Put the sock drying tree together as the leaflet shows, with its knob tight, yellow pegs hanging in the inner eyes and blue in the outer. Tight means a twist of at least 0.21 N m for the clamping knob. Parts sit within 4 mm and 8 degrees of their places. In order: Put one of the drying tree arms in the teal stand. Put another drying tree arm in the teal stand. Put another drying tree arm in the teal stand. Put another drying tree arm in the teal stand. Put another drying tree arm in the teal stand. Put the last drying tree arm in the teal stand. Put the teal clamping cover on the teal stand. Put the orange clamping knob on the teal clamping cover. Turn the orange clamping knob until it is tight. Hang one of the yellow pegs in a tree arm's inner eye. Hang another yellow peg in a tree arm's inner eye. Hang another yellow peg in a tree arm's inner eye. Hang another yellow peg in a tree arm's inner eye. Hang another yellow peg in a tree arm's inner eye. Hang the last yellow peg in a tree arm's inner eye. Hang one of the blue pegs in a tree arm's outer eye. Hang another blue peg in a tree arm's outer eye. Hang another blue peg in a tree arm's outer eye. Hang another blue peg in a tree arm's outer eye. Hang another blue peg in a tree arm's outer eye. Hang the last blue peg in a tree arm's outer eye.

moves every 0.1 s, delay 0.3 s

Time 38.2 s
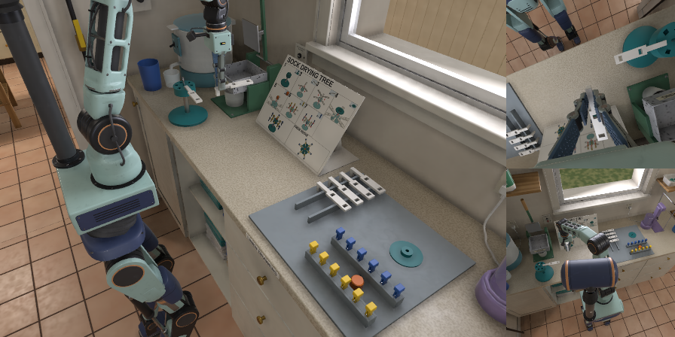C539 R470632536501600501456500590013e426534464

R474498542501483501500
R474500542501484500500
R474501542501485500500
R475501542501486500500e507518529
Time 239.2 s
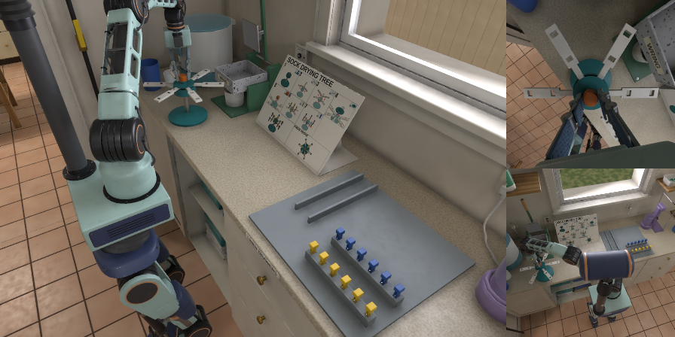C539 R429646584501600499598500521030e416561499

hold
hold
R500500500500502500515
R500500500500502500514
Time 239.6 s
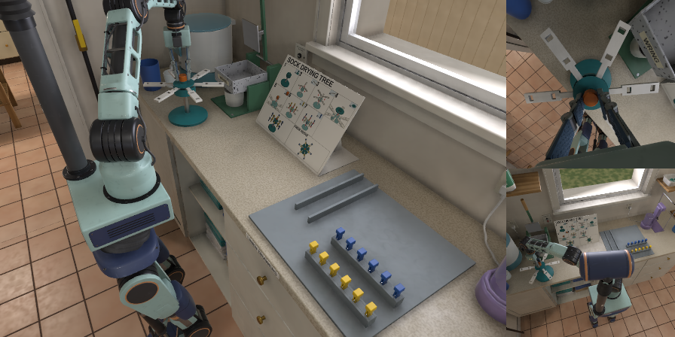C539 R429646584501600499599500514030e416561499

hold
hold
R500496500
R500489499
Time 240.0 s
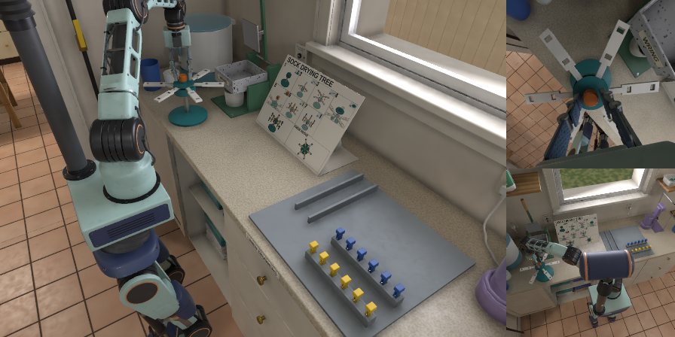C539 R429646584501600499599500513044e416561499

R500481500500498500500
R500475500500496500500
R500474500500496500500
R500478500500497500500
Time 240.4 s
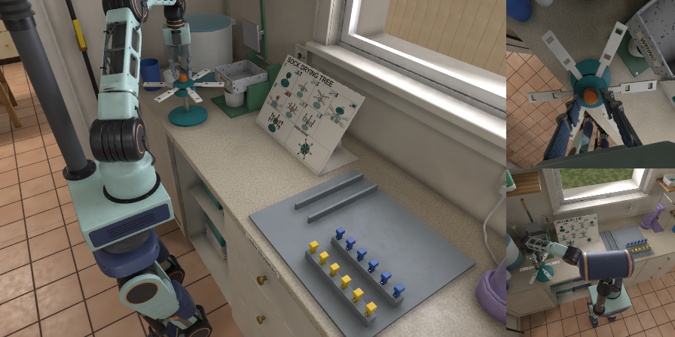C539 R429643584501600499599500513044e416561498

R500485500499497500500
R500491500
R500496500
hold
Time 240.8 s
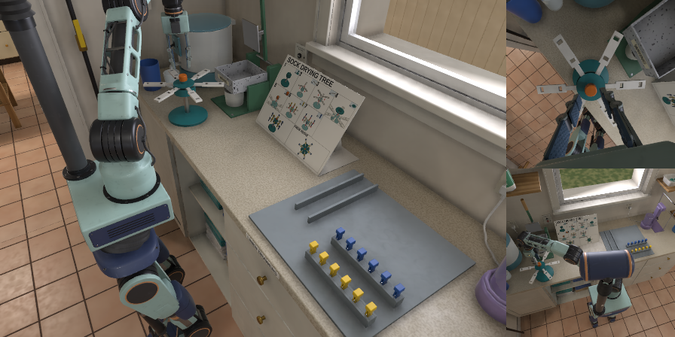C539 R429633584501600500598499518044e416559497

R500499500
hold
hold
hold
R504501493500500500492
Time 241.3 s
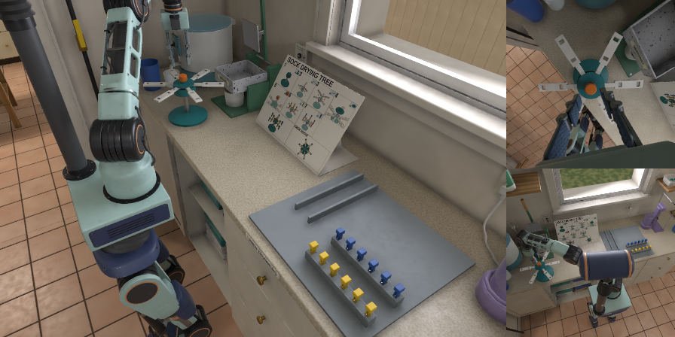C539 R429631584501600499598500519044e417560498

R510501485
R515499478501499500500
R518499473
R521500467500499500500
R524500463
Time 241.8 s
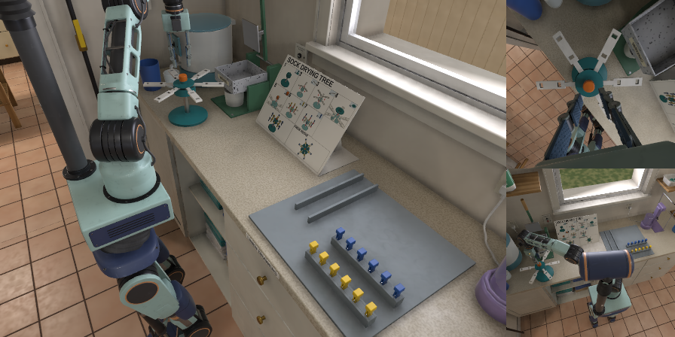C539 R431631581501600499598500519036e417557495

R525500461499498500500
R525500460
R525500460499498500500
R527499458
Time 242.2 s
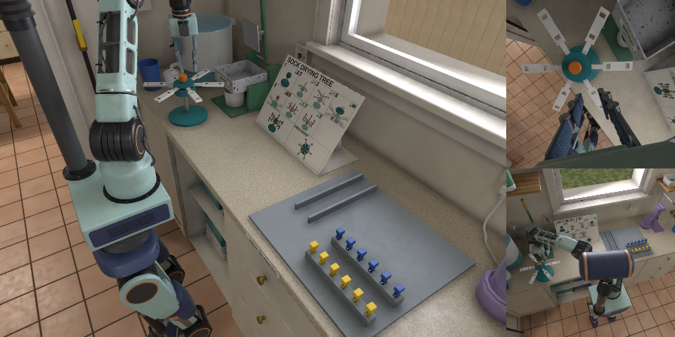C539 R440631567501600500598499521036e419546483

R526499459500498499500
R527500459500498499500
R526501459499498500500
R526502460499498500500
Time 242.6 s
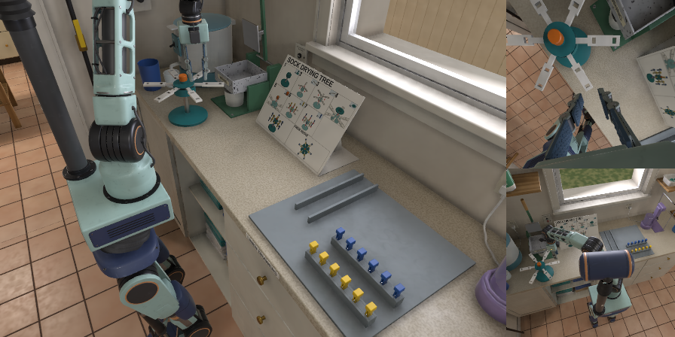C539 R451631548500600500597500524036e422538469

R526501460499498500500
R526500458499498500500
R527500458499497500500
R526501459
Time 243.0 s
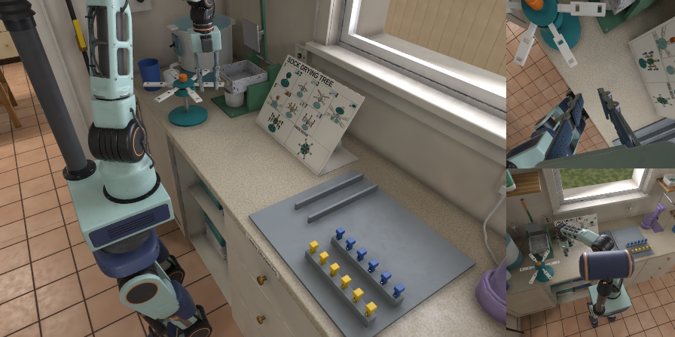C539 R462632530501600500596499527036e424533457

R527501459499498500500
R526501459499497500500
R526501459
R525502459500498499500
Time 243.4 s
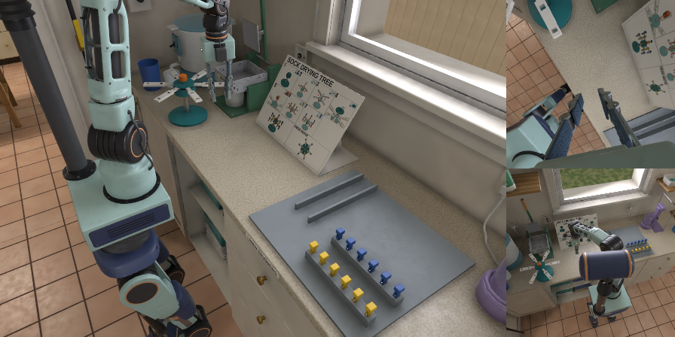C539 R474632512501600500595499530036e424531446

R525502457500497500500
R525502458499497500500
R525503459499498500500
R526504459499498499500
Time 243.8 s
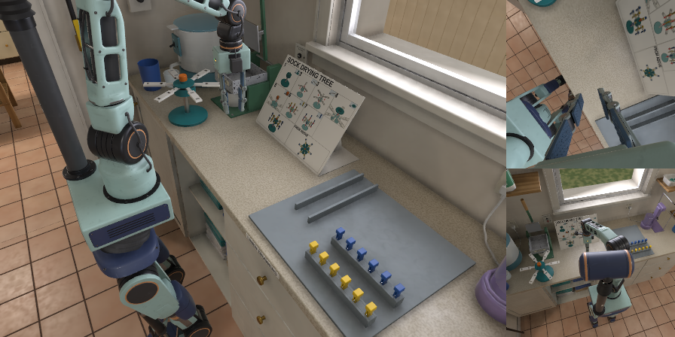C539 R485632493501600500594499534036e425530439

R526504458499497499500
R525504458
R525504458500498500500
R525505458500497500500
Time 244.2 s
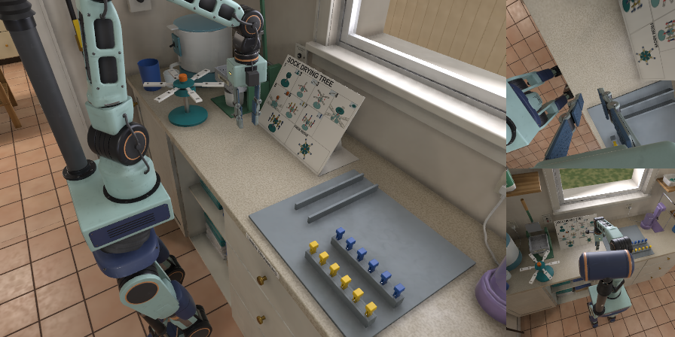C539 R496634475501600500593499537036e425529436

R525505458
R526505458499498499500
R525506458499497499500
R524507459
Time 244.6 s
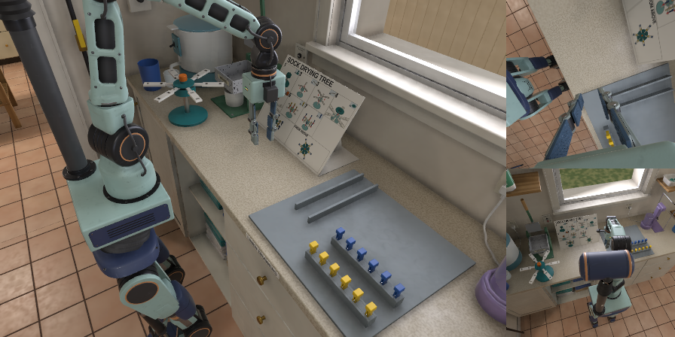C539 R507636456500600500591500541036e429530437

R524508458499498500500
R525508457e528509510
R524508458500498499500e528510507
R523507458500498499500
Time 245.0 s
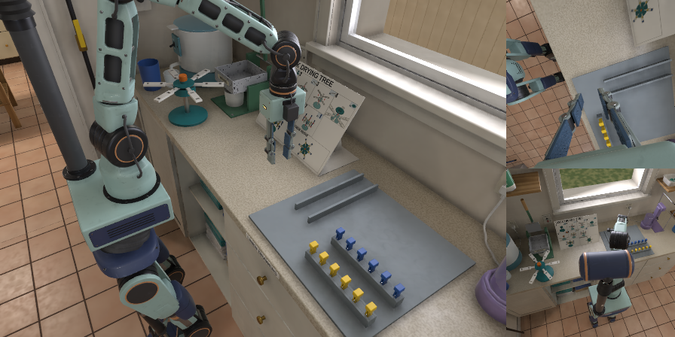C539 R517638438501600500590499544036e438532440

R523507456499498499500
R524508457499498499500
R523508459
R523508459500499499500
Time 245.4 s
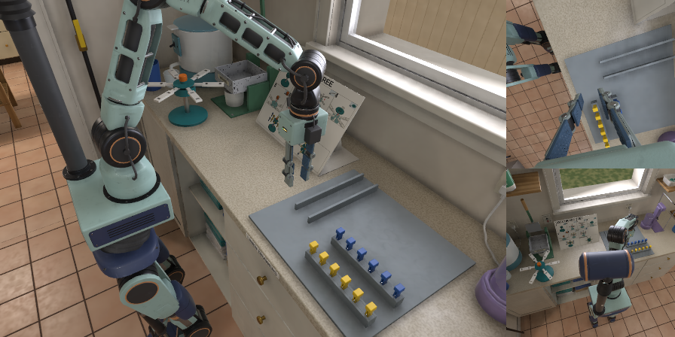C539 R528642419500600500588500547036e451537443

R524508459500498499500
R525508457
R523507459
R523507458
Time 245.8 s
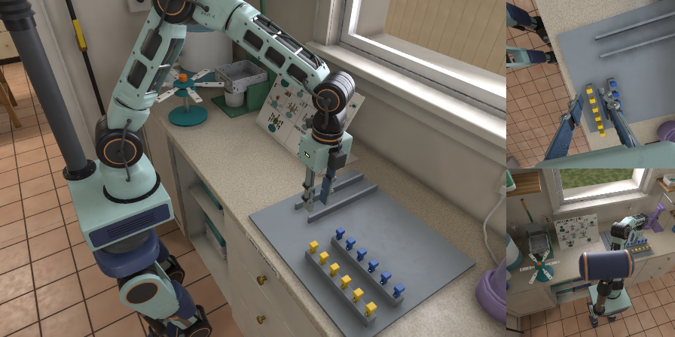C539 R538645400500600500587499549036e466544439

R524507458
R524508458
R523508458
R522509459
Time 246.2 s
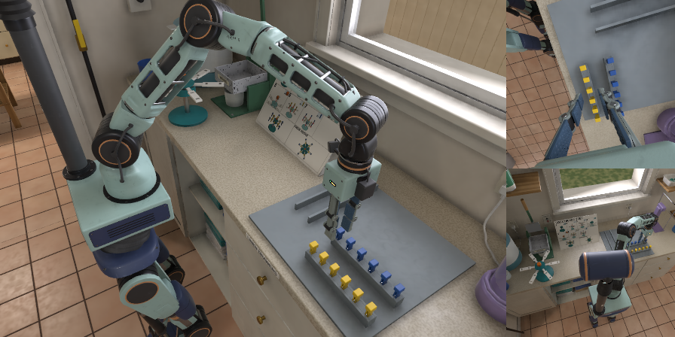C539 R548648381501600500587499550036e479553429

R520516463
R517523469
R512527480
R507528489
